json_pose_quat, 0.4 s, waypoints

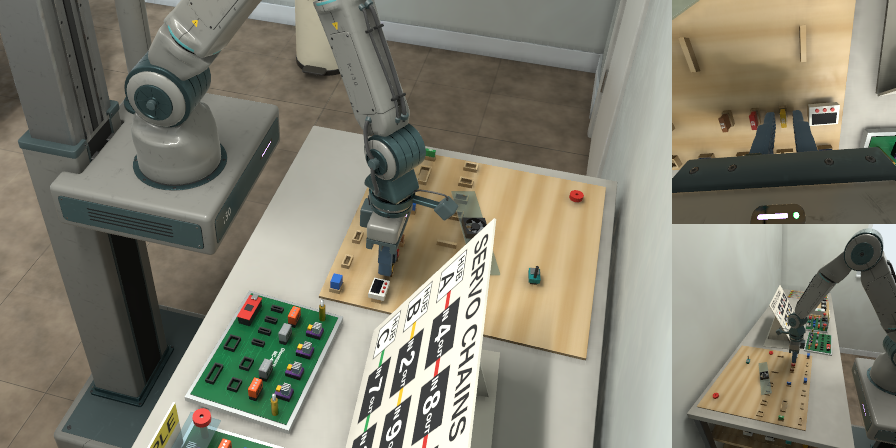R 465 -101 884, 0 0 -100, -2 -100 0, 21. Base. Camera 653 -1046 1835, -21 71 -67, 96 28 0
{"arm": {"position": [0.465, -0.101, 0.884], "rotation": [0.002, 1.000, -0.009, 0.000], "gripper": 0.021}, "base": [0.000, 0.000, 0.000]}

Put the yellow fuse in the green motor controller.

{"arm": {"position": [0.465, -0.101, 0.880], "rotation": [0.003, 1.000, -0.008, 0.001]}}
